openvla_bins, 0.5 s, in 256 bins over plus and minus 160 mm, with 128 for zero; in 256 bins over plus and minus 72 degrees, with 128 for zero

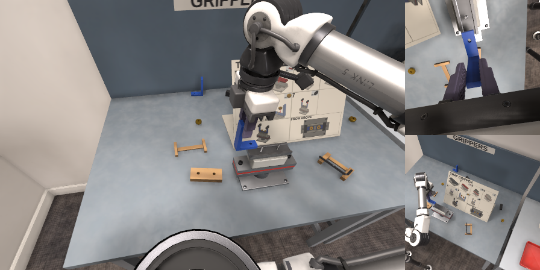R 101 -16 435, 0 68 74, 16 73 -67, 21. Base. Camera 527, 0 -68 -74

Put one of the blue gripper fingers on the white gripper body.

132 129 128 128 128 128 1 128 128 128
